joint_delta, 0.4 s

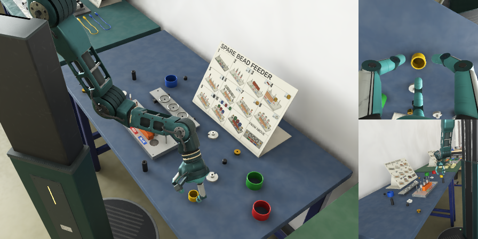R joints 94 17 75 -28 -62 -133, 2 -443 49, 0 0 -100, 70 71 0, 61, tips 0 -38 152, 34 20 152, -34 19 153. Torso joints 812. Base. Camera -705 -648 1078, 69 24 -69, 32 -95 -1

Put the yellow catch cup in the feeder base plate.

R498504440483549533485t500507500i494497500m508495500 B500500500
